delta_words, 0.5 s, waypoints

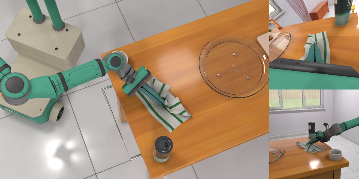R 106 1467 543, 73 54 -42, -68 49 -55, 2. Camera 1504, 0 93 38, 100 0 0

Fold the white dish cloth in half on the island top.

R right 1 down 2 away 1 tipnear 1 tipleft 1 open 14
